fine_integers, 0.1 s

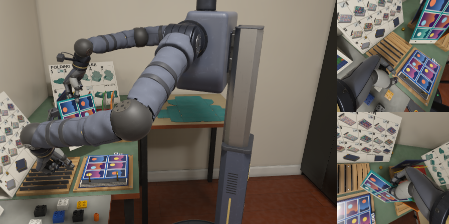R 552 118 257, -26 11 -96, 93 -22 -28, 0, tips 16 39 124, 23 55 125, 7 54 126, -10 42 56, -22 42 51. L 408 378 121, -40 -56 -73, -91 16 38, 1, tips 15 -35 125, 16 -59 126, 6 -44 74, -10 -40 66, -21 -40 59. Base. Camera -174 1056 631, 30 -89 -35, -94 -33 2
55222,11774,25741,-22658,-17769,2049,16,1572,3907,12442,2336,5479,12549,681,5366,12558,-1011,4226,5599,-2185,4181,5055,40834,37847,12135,16599,-17257,1745,148,1486,-3487,12492,1604,-5885,12595,627,-4386,7383,-968,-3980,6579,-2111,-3950,5937,0,0,0

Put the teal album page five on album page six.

53300,11856,25006,-23187,-14611,2767,0,1710,5439,11881,2167,4719,12230,597,4604,12168,-1059,4174,5665,-2145,4182,5048,42098,38465,12259,15210,-20353,1550,83,1476,-3508,12488,1590,-5904,12597,626,-4388,7396,-971,-3981,6579,-2090,-3952,5952,4,3,-2
